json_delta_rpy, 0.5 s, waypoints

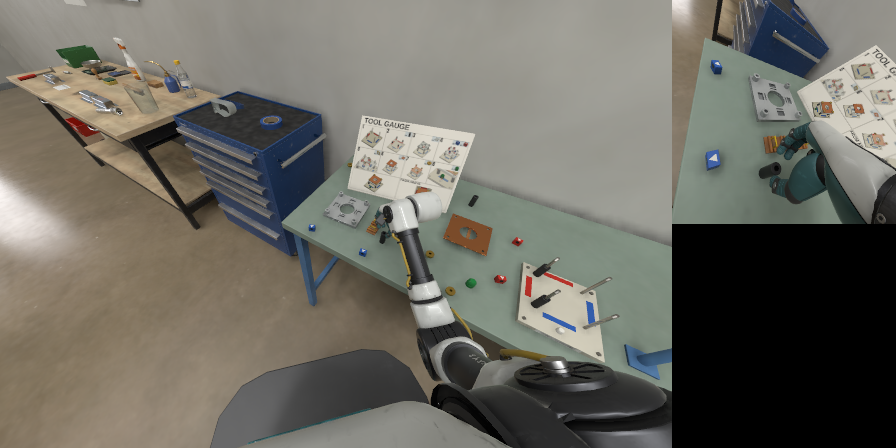R 517 -284 916, -1 0 -100, 99 14 -1, 31, tips 15 24 124, 24 70 125, 7 70 125, -10 40 66, -21 39 59. Base. Head -12 48. Camera 73 -20 1502, 65 -14 -75, -21 -98 0

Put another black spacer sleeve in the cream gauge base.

{"arm": {"position": {"x": -0.4, "y": -0.6, "z": -19.5}, "rotation": {"roll": 0.2, "pitch": -0.2, "yaw": 0.0}, "grip": 0.28, "thumb": {"thumb_x": 0.1, "thumb_y": -0.1, "thumb_z": -0.2}, "index": {"index_x": 0.2, "index_y": -1.7, "index_z": 0.0}, "middle": {"middle_x": -0.5, "middle_y": -0.8, "middle_z": -0.5}, "ring": {"ring_x": -0.2, "ring_y": 0.0, "ring_z": -0.2}, "little": {"little_x": -0.2, "little_y": 0.5, "little_z": 0.7}}}
